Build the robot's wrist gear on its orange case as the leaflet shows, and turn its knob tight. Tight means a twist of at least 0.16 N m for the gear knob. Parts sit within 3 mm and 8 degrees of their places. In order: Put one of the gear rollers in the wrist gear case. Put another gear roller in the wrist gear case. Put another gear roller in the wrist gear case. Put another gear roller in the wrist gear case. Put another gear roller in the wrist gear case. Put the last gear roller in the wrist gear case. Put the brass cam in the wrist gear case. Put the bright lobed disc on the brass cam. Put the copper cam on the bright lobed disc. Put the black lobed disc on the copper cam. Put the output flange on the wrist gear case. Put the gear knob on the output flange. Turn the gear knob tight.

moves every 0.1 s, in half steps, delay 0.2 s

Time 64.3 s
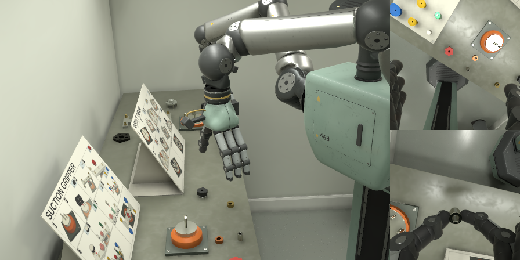C524 R521666687521598501531494405010t500485644i523587641m500514646r477587641e566566649 L509624486500600500448500586126t500576645i523426647m500426647r477426647e586545462

hold
hold
hold
hold
hold
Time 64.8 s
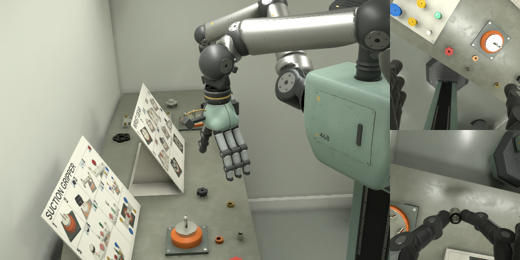C524 R521666686521598501531494405010t500485644i523587641m500514646r477587641e566566649 L509624485500600500448500586126t500576645i523426647m500426647r477426647e586546462

R490510520
R476526541
R464540560
R455548573
R451550580
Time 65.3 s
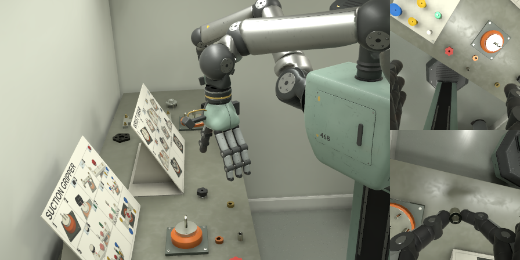C524 R515671694521598500531494405010t500485644i523587641m500514646r477587641e556572651 L509624485500600500448499586126t500576645i523426647m500426647r477426647e586546462

R452548578
R464538560
R475528543
R480520535
R480520535
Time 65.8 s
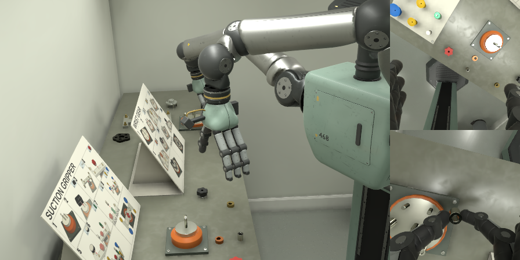C524 R504684713521598500531493405010t500485644i523587641m500514646r477587641e533592651 L508625485500600500448500586126t500576645i523426647m500426647r477426647e586545462

R480522535
R485518526
R497506512
hold
hold
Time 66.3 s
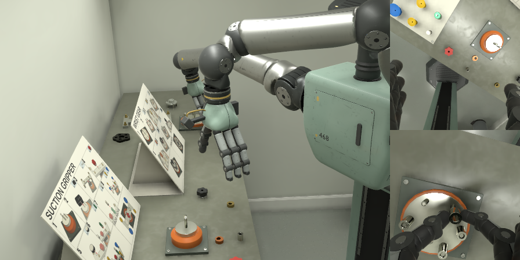C524 R499689721521598500531494405010t500485644i523587641m500514646r477587641e525606649 L508625485500600500448500586126t500576645i523426647m500426647r477426647e586545462

hold
hold
hold
R505498496
hold
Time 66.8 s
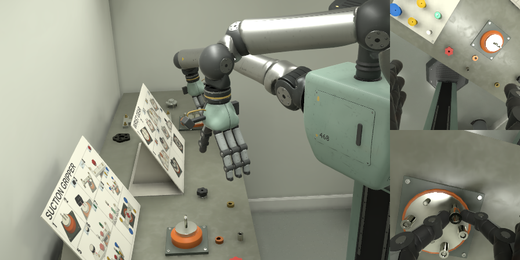C524 R499688721521598501531494405010t500485644i523587641m500514646r477587641e525605649 L509624485500600500448500586126t500576645i523426647m500426647r477426647e586545462

R507496497
hold
hold
hold
R506502499
R507504500
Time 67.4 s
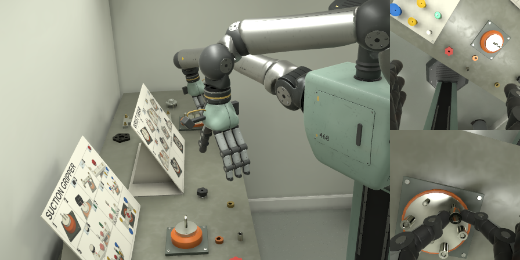C524 R500688721521598501531494405010t500485644i523587641m500514646r477587641e525605649 L509624485500600500448500586126t500576645i523426647m500426647r477426647e586545462

R506506499
R504506498
R505504496
R507500497
hold
